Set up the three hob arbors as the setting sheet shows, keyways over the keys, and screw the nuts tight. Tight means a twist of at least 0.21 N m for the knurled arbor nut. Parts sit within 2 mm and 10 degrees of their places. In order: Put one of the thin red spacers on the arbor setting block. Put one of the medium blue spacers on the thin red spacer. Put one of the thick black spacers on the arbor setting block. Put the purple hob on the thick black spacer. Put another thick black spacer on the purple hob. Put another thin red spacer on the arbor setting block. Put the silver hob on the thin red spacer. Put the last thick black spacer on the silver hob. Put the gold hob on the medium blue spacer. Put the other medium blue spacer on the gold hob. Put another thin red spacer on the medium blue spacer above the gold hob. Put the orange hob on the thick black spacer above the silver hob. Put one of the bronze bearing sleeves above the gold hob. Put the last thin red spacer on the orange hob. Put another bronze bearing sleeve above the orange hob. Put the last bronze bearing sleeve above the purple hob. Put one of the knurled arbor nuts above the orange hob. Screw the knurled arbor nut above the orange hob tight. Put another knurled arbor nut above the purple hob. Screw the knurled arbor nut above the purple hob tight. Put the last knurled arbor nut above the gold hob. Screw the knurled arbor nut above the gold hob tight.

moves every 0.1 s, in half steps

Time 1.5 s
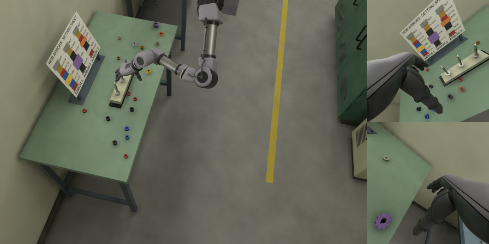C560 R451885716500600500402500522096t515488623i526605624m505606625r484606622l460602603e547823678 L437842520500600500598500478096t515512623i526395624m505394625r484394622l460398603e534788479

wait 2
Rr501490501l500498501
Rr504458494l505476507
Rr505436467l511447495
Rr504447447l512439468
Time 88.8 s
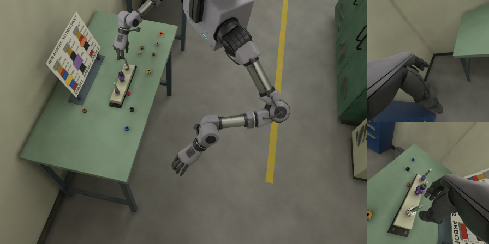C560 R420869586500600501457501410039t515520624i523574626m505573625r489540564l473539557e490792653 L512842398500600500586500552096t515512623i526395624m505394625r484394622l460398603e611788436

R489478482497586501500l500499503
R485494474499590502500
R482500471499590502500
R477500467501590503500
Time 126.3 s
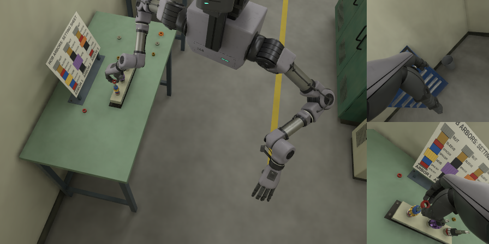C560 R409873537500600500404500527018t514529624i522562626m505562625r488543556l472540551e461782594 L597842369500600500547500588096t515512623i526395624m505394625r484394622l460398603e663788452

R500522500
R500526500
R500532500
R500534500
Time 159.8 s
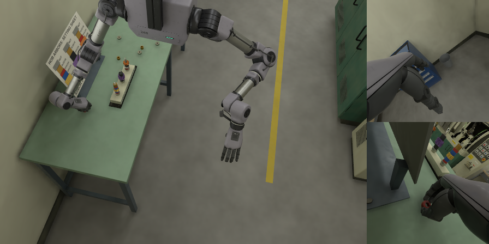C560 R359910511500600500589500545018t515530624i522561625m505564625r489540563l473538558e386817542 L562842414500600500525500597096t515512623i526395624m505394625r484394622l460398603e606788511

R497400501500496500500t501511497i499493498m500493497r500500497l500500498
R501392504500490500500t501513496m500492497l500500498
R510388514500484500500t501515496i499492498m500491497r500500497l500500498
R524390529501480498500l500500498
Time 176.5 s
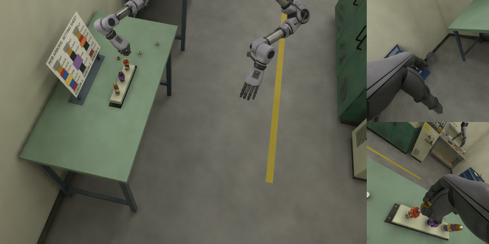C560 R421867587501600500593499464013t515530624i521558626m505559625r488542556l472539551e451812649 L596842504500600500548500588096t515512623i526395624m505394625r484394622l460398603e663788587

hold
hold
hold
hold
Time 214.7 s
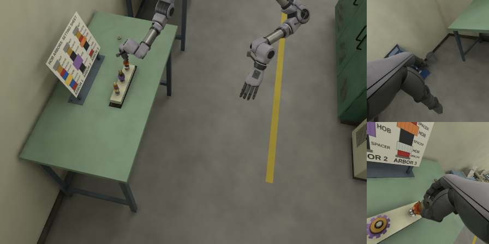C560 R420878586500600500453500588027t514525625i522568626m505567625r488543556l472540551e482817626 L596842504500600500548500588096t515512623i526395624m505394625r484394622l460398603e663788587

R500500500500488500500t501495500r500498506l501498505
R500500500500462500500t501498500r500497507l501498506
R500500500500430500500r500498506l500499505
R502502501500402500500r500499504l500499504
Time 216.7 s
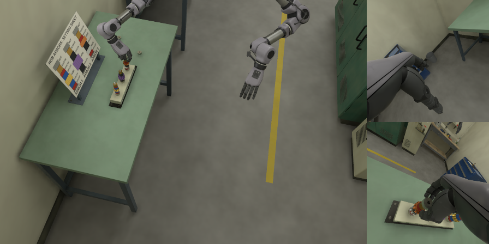C560 R420878586499600499591501458036t515521625i523572626m505572625r489540566l473537559e453813647 L596842504500600500548500588096t515512623i526395624m505394625r484394622l460398603e663788587

R503496499501436496500t500510500i499489500m500491500
R502498501503466499500t500505500i499494500m500494500
Rt500501499i500498499
Rt500507498i500495498m500498499r500500499
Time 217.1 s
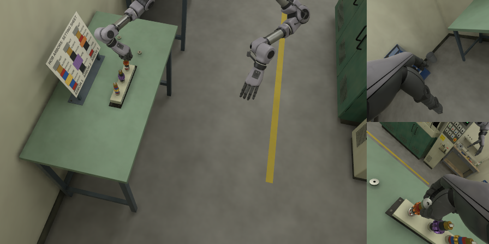C560 R420877586500600499599500487025t515525625i522566626m505565626r489540566l473537559e453809636 L596842504500600500548500588096t515512623i526395624m505394625r484394622l460398603e663788587

R500500500500512500500t501514496i499493498m500496498r500500497l500500498
R498500499500536500500t501518495i499491498m500494497
R500500500500564500500r500500497l500500497
R500500500500590500500m500493497r500500497
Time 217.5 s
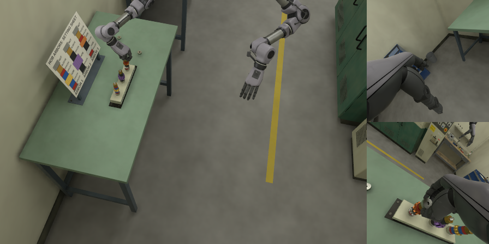C560 R420878586500600500593501464023t515527624i522565626m505565625r489540563l473537557e453812644 L596842504500600500548500588096t515512623i526395624m505394625r484394622l460398603e663788587

R500500500500604500500i499490497l500500498
R500500500498610499500r500500497l500500498
R501500498498614499500
R501500498497614501500t503516496r500501497l500501498
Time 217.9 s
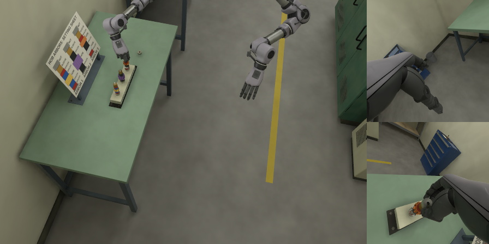C560 R420878586500600501542501409023t514527624i522565626m505565625r489540560l473537555e459818666 L596842504500600500548500588096t515512623i526395624m505394625r484394622l460398603e663788587

R501500498497614501500
R500500500497612501500r500501498l500501498
R500500500499614502500
R500500500499614502500m500494498r500501498l500501498
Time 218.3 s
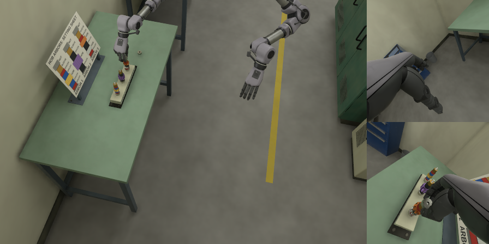C560 R420878586501600500463501407023t515527624i522565625m505565625r488541557l473538553e477824672 L596842504500600500548500588096t515512623i526395624m505394625r484394622l460398603e663788587

R500500500501614503500
R500500500501614503500
R501500498501612503500
R501500498503612503500
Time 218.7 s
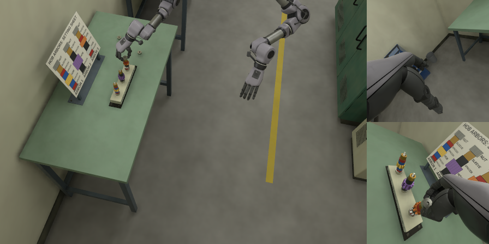C560 R420878585501600499407501463023t515527624i522565625m505565625r488542556l472539551e492826660 L596842504500600500548500588096t515512623i526395624m505394625r484394622l460398603e663788587

R498500499503612503500
R498500499502612501500
R500498500502614501500
R500498500504614501500
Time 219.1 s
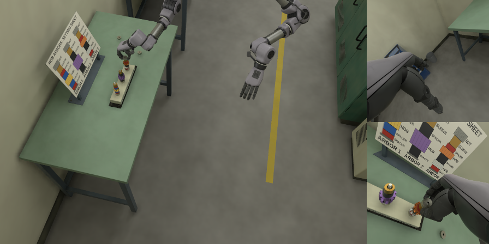C560 R420878585500600498409501541023t515527624i522565625m505565625r488542556l472539551e491824641 L596842504500600500548500588096t515512623i526395624m505394625r484394622l460398603e663788587

R500498500504604499500
R500498500503584499500
R500498500503558499500t501509498i500495499m500497499l500501500
R500498500503528499500t500501500i500499500m500499500l500501500
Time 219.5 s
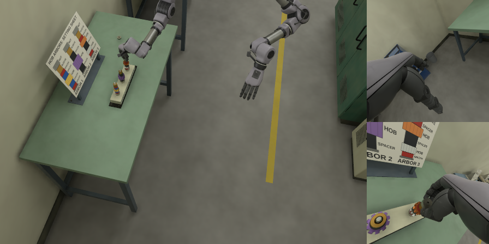C560 R420878586500600499450501586023t515527624i522565625m505565625r488542556l472539551e483817627 L596842504500600500548500588096t515512623i526395624m505394625r484394622l460398603e663788587

Rt500499500i500501500m500501500l500499500
Rl500499500
Rt500499500i500501500m500501500
Ri500501500m500501500
Rt500496500i500505500m500504500
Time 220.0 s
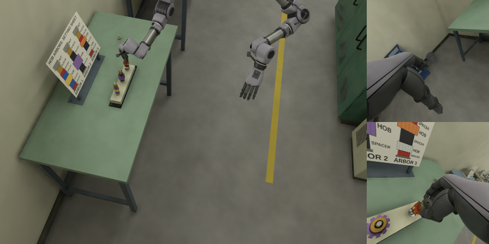C560 R420878586500600500452500588027t514524625i522567626m505567625r488542556l473539551e482817626 L596842504500600500548500588096t515512623i526395624m505394625r484394622l460398603e663788587

Rt501495500i501506500m500506500r500499505l500499504
R500500500500480500500t501496500
R500500500500454500500r500499505l500499506
R502504501500422500500r500499506l500500505
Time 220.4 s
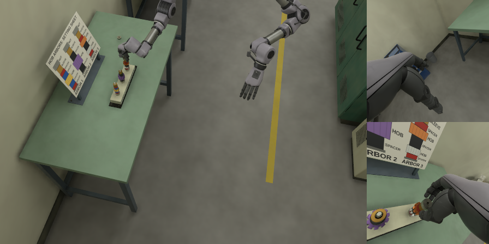C560 R420878585500600500434500575037t515520625i523573626m505572625r489541561l473538556e484818629 L596842504500600500548500588096t515512623i526395624m505394625r484394622l460398603e663788587

R503502499500394500500l500500504
R502500501500380500500r500499504l500500502
R501500503499376502500t500501500r500500502
R499500502497376501500
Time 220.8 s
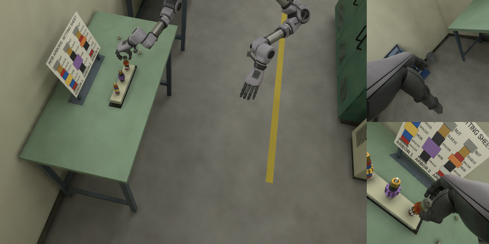C560 R420878585501600501400501499037t515520625i523573626m505573625r489540566l473538559e493825648 L596842504500600500548500588096t515512623i526395624m505394625r484394622l460398603e663788587

R500500500497376501500
R500498500497376501500
R500498500498376499500
R500498500498376499500
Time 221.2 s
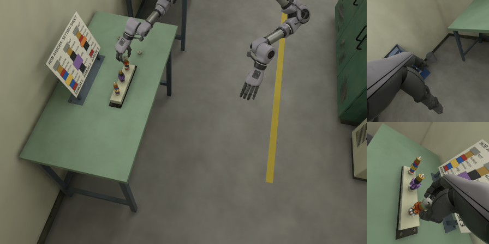C560 R420878585499600501439501421037t515521625i523573626m505573625r489540566l473538559e487826666 L596842504500600500548500588096t515512623i526395624m505394625r484394622l460398603e663788587

R500498500499378497500
R501500503499378497500
R500498500499374497500
R498498499499374496500
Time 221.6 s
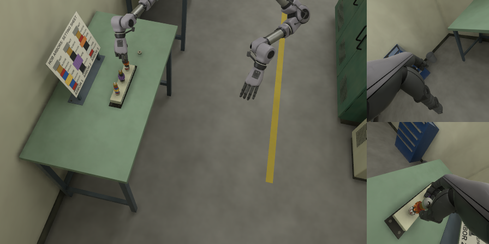C560 R420878586498600501523502403037t515521625i523573626m505573625r489540566l473538559e466821671 L596842504500600500548500588096t515512623i526395624m505394625r484394622l460398603e663788587

R498496499499374496500
R498496499499376496500
R500496500499374496500t500502500i500498500m500499500
R501496498501390496500t500505500i499494500m500495500
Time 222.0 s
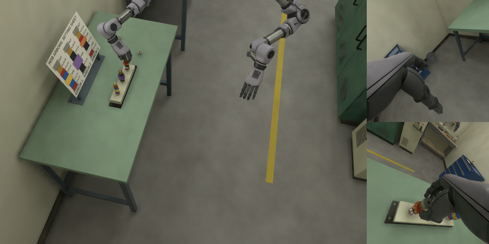C560 R420878586499600499590501456035t515522625i523572626m505572625r489540566l473538559e454814651 L596842504500600500548500588096t515512623i526395624m505394625r484394622l460398603e663788587

R503496499501414496500t500508500i499493500m500492500
R502498501503446499500t500505500i499493500m500495500
R502498501503476499500t500505500i499493500m500494500
R502500501t500503499i500497499m500498499
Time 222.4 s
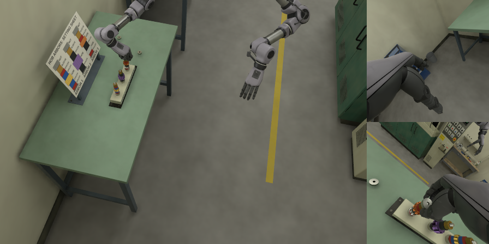C560 R420878586500600499599500486025t516526625i522565626m505565626r489540566l473538559e453809637 L596842504500600500548500588096t515512623i526395624m505394625r484394622l460398603e663788587

Rt500509497i500496498m500496498r500500498l500500499
R500500500502518501500t501516495i500494497m500494497r500500497l500500497
R500500500500542500500t501518495i499492498m500493497
R500500500500572500500r500500497
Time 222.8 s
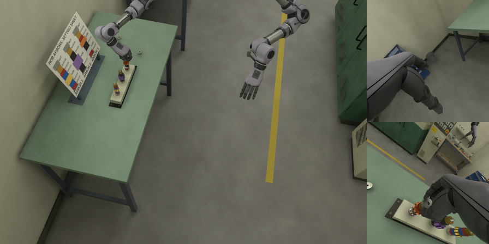C560 R420878586500600500594500467022t515527624i522565625m505565625r489540563l473538557e453811641 L596842504500600500548500588096t515512623i526395624m505394625r484394622l460398603e663788587

R500500500500596500500t502516496r500500497l500500498
R503500499498608499500l500500498
R501500498498610499500r500500497l500500498
R501500498498614499500l500501498
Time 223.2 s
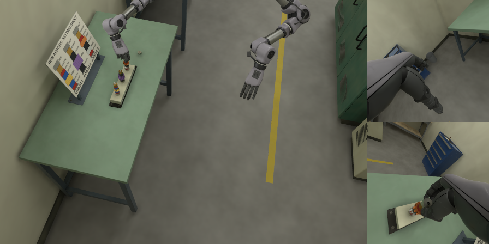C560 R420878586500600501545501410022t515528624i522565626m505565625r489540560l473538554e457817663 L596842504500600500548500588096t515512623i526395624m505394625r484394622l460398603e663788587

R501500498497614501500
R501500498497612501500r500501498l500501498
R501500498497614501500
R499500497499612502500
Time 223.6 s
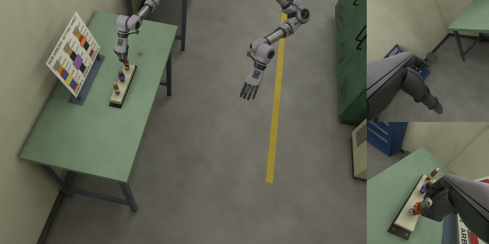C560 R420878586501600500466501406022t514528624i522565626m505565625r488541558l473539552e473823672 L596842504500600500548500588096t515512623i526395624m505394625r484394622l460398603e663788587

R499500497501612503500t503516496r500501498l500501499
R500500500501614503500
R500500500501614504500
R498500499501612503500
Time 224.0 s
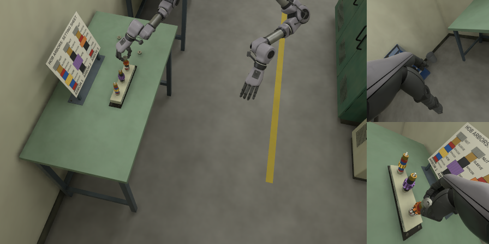C560 R420878585501600499409501459022t515528624i522565626m505565625r488542556l472540552e490826662 L596842504500600500548500588096t515512623i526395624m505394625r484394622l460398603e663788587

R499500497501612503500
R499500497504614501500
R498498499504612501500
R500498500502612501500
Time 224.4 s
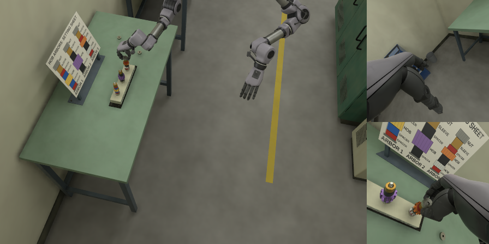C560 R420878585501600499407501537022t515528624i522565626m505565625r488542556l472540552e492824644 L596842504500600500548500588096t515512623i526395624m505394625r484394622l460398603e663788587

R500500500502612501500
R500498500504600501500
R500498500504576499500t503514496m500494498r500501500l500501499
R500498500503548499500t501506498i500497499m500497499
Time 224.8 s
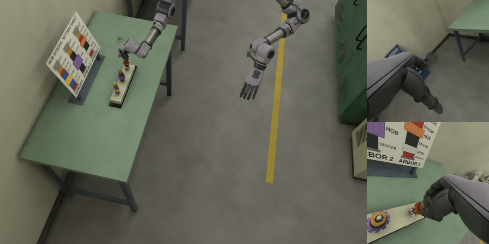C560 R420878585499600499451500587023t515528624i522565626m505565625r488543556l472541551e482817627 L596842504500600500548500588096t515512623i526395624m505394625r484394622l460398603e663788587

Rt500499500i500501500m500500499r500499500l500499500
Rm500501500r500499500l500499501
Ri500501500
Rt500499500i500501500m500501500
Rt500499500i500502500m500502500
Rt500495500i501506500m500506500r500500502l500500501
R500500500500496500500t500495500m500506500r500499505l500499504
